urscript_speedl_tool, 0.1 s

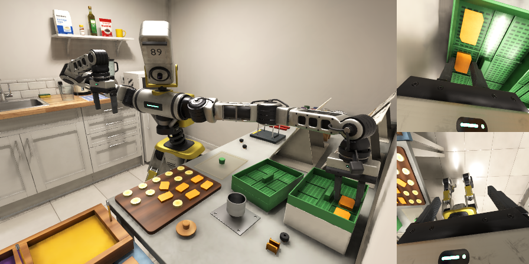R -399 224 896, 0 100 0, -83 0 55, 110. L 424 383 497, 8 99 -7, -71 11 69, 37. Base. Camera 486, 0 35 94, 100 0 0

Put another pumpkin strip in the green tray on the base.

speedl(in_tool([0.000, 0.000, 0.000, 0.00, 0.00, 0.00]), a=5) # right
rq_move(0) # right
speedl(in_tool([0.000, -0.005, -0.079, 0.00, 0.00, 0.00]), a=5) # left
rq_move(168) # left
set_base([0.000, 0.000, 0.00])
